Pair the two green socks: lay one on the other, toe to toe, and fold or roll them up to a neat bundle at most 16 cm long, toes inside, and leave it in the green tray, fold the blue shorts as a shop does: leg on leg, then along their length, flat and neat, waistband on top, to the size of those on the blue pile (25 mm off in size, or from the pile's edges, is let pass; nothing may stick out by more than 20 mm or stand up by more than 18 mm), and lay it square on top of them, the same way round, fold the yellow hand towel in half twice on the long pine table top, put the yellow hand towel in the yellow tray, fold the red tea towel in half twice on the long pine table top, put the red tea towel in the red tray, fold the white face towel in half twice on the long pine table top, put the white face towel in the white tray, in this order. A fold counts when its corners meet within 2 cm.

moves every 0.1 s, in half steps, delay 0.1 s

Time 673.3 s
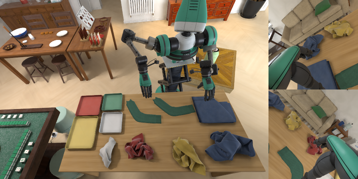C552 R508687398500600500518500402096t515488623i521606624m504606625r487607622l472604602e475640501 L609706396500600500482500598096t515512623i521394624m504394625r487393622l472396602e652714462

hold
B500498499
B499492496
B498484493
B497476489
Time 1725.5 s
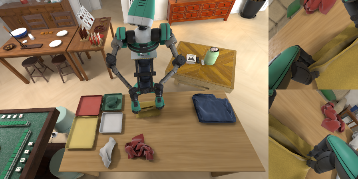C552 R485764397498599510516510402000t517531625i525545624m503547626r487547622l472549610e433682478 L529765404500599510498490599002t515469624i522453624m503452625r487453622l472451609e585705487

R501498491503500501500 L500500494503500501500
R501498491504500500500 L499500492504500499500
R501500491 L501500491
R501502491 L500502494502500499500
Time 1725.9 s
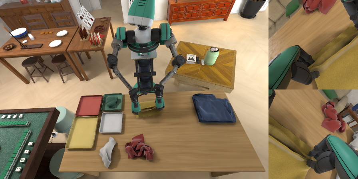C552 R486764395498599513516513402000t517531625i525545624m503547626r487547622l472549610e436683478 L529765402500599513498487599002t515469624i522453624m503452625r487453622l472451609e583704486

R501502491502500499500 L500502496503500501500
R502504493 L500504496
R502508493503500501500 L502506495
R500508494 L502506495502500499500
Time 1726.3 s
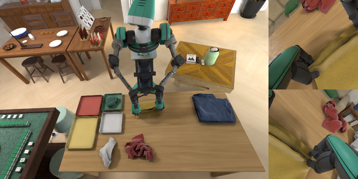C552 R486765393498599514516514402000t517531625i525545624m503547626r487547622l472549610e439685477 L529765401500599514498486599002t515469624i522453624m503452625r487453622l472451609e582704485

R500506496 L500506496
R499504498 L501504497
hold
R500502500
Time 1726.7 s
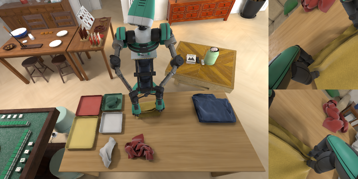C552 R486766392498599515516515402000t517531625i525545624m503547626r487547622l472549610e441686477 L529767400500599515498485599002t515469624i522453624m503452625r487453622l472451609e580704485

hold
hold
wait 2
L501500497
R499498498
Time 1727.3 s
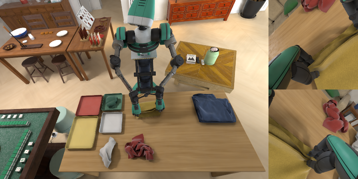C552 R486767392497599515515515402000t517531625i525545624m503547626r487547622l472549610e441686477 L530767400500599515498485599002t515469624i522453624m503452625r487453622l472451609e580704485

L500500496
R500500496
L501500497
hold
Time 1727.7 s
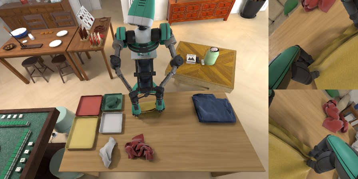C552 R486767392498599515515515402000t517531625i525545624m503547626r487547622l472549610e442686477 L530767399500599515498485599002t515469624i522453624m503452625r487453622l472451609e580704485

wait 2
R499500498t501523492i495493497m502496497r500502500l500502500 L499498498t502479492i498509496m501505497r500497500l499498500
R499500498498500501500t499510496i496504500m500507499r500508500l498510501 Lt501490497i499496500m501493500r500492500l498490501
R501498497496500500500t499495499i497520502m500516500r500518501l499520501 L500498496498500501500t500504499i500481501m500484500r499480502l499479501
R500496496496500500500t499490500i499524501m500520500r500519500l499521500 L502498493496500500500t500510500i500477501m501481500r500479501l501477500
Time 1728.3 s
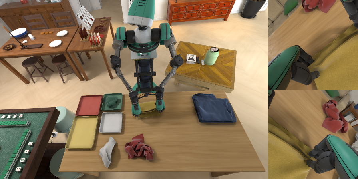C552 R486767391497599514515515402001t516532625i523547624m504549625r487549622l472552610e442686477 L530767399500599515498485599003t515469624i522452625m503451625r487451622l471449610e579704484

R500496494493500498500t499487500i499524499m501515499r501514500l502515499e495492498 L502498493494500500500t500513500i499480499m501484499r501486500l502485499
R502496493491500499500t499491501i499514499m501512500r500509499l501508499e493492498 L500498494494500500500t500509501i499488500m500488500r501492498l502493499
R502496493491500499500t500497500i499505499r500507500l501504499e491496499 L500498494494500500500t500503500i499496500m500494500r500495499l500497499
R502496493493500498500m500504501e494498500 L499496492494500500500
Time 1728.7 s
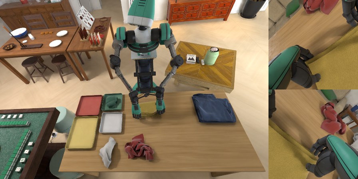C552 R486766390498600510516510402035t515521624i521573625m504569624r488568622l472573610e441685477 L530767397500599511498489599035t515479624i521428625m504431625r488431622l472427610e580704485

R502498495493500498500i500499500 L501496491496500500500t500499500i500501500r500498500l500499500
R502496495493500498500 L502496493496500500500
R500498496
R499498498497500499500
